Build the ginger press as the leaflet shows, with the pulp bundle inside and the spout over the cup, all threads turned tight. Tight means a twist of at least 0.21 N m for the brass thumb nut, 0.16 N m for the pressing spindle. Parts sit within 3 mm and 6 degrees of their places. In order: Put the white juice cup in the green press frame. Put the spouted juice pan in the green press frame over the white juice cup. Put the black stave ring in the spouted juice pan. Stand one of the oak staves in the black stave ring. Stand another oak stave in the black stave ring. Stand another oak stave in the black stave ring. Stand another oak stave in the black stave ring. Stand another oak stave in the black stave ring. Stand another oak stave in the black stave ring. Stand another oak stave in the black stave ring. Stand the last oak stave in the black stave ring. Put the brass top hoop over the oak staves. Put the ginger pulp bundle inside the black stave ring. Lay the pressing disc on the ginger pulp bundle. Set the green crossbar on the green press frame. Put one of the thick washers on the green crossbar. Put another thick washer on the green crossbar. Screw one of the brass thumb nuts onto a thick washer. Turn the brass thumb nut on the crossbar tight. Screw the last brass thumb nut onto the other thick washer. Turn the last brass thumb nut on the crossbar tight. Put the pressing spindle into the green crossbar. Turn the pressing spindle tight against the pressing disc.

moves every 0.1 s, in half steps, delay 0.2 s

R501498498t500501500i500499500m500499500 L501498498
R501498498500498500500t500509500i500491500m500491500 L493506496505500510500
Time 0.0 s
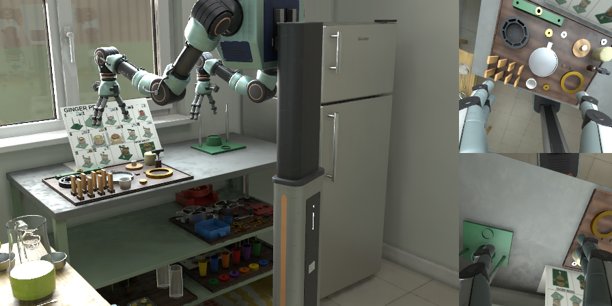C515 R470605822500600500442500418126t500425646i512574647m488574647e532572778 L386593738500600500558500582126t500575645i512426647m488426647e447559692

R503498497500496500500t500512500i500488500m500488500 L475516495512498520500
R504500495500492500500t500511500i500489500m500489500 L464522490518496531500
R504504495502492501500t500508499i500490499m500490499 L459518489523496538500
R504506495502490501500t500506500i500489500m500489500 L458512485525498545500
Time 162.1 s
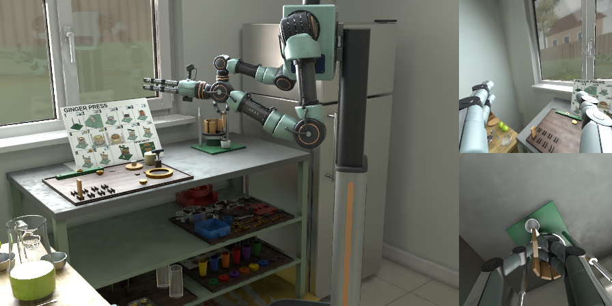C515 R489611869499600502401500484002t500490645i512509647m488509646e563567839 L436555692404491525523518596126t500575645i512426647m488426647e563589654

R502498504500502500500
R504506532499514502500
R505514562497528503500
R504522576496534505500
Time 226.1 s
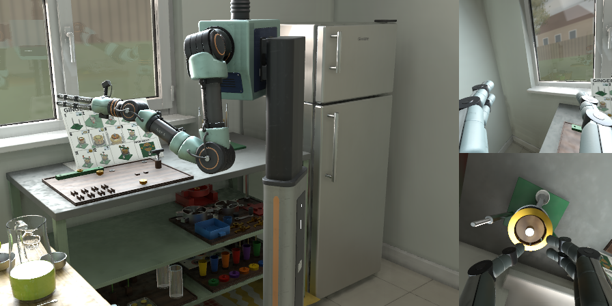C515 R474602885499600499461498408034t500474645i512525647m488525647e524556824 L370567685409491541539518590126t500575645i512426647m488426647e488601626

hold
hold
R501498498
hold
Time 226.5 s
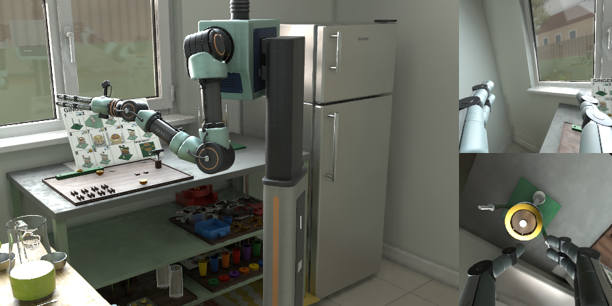C515 R471594882499600498473497404034t500474645i512525647m488525647e522555825 L369567685409492541539518590126t500575645i512426647m488426647e488601626

hold
B503503506
B508511518
R500496494 B514520533
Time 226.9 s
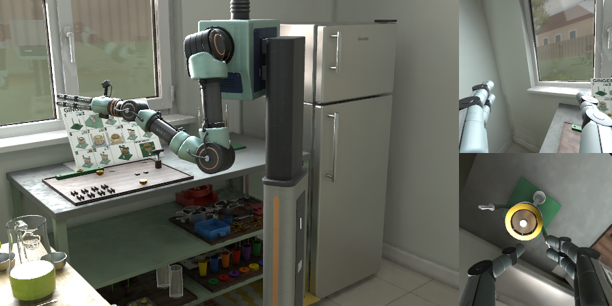C515 R471594882499600497473497404034t500474645i512525647m488525647e522555825 L370567685409492541539518590126t500575645i512426647m488426647e488601626

B520529547
B525537559
B528543568
B529547574
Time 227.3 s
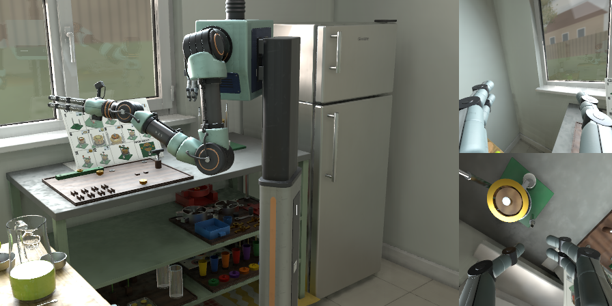C515 R448594873498600497481497402034t500474645i512525647m488525647e503555820 L364566669406491533531518593126t500575645i512426647m488426647e486601619

R507496498502500501500 B530549578
B530547576
R508496499 B529544573
B525539564
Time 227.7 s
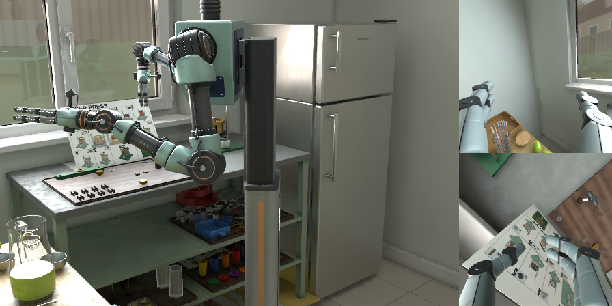C515 R394594840500600497501497400034t500474645i512525647m488525647e460555800 L352567623401492513512518598126t500575645i512426647m488426647e484601600

B521533554
B517525541
B511515526
hold
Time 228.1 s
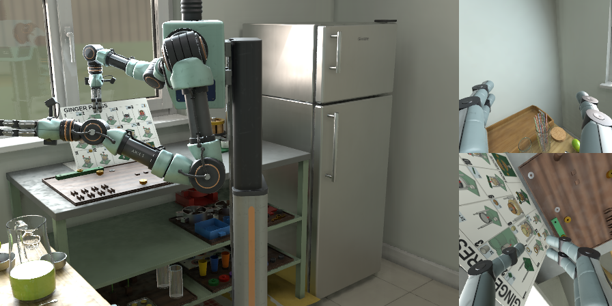C515 R352594802500600498520498402034t500474645i512525647m488525647e425555776 L352567581400492495493518598126t500575645i512426647m488426647e485601584

hold
hold
hold
hold
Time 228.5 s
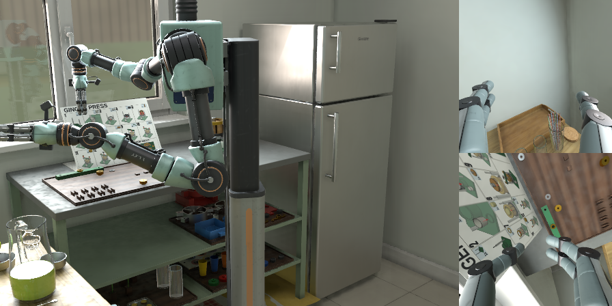C515 R343593792500600498524498403034t500474645i512525647m488525647e417555769 L354567571401491490489518598126t500575645i512426647m488426647e486601580

hold
hold
hold
hold
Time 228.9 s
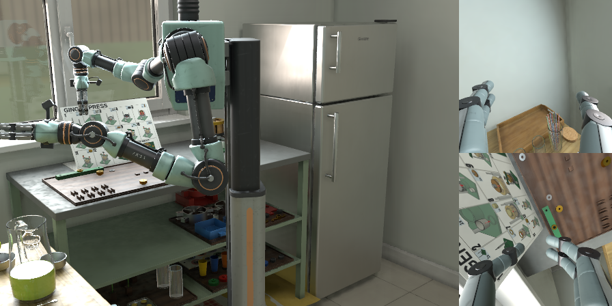C515 R343594793500600497524497403034t500474645i512525647m488525647e416555769 L354567572401492490489518598126t500575645i512426647m488426647e486601580

hold
R501502496500498500500
R500530479500490500500
R498564462501482498500
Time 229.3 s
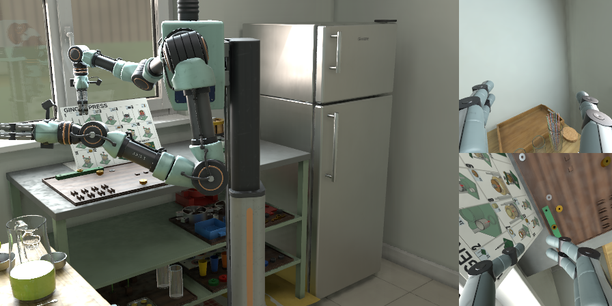C515 R344594793500600497524498403034t500474645i512525647m488525647e417555769 L354566572401491490489518598126t500575645i512426647m488426647e486601580

R497594451501474498500
R497608442503470500500
R498616438502470501500
R499614439502472501500
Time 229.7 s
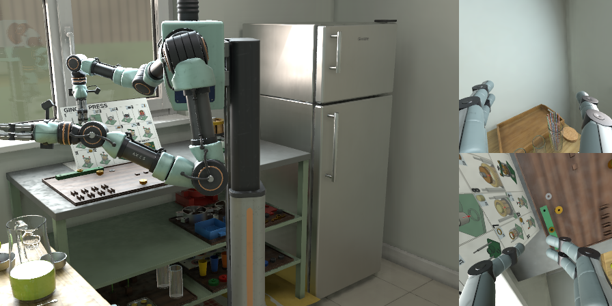C515 R343605787501600498535498406034t500474645i512525647m488525647e417561766 L354567572401492490489518598126t500575645i512426647m488426647e486601580

R499618442502472501500
R500612448503474503500
R501596459502482501500
R501570474502488501500
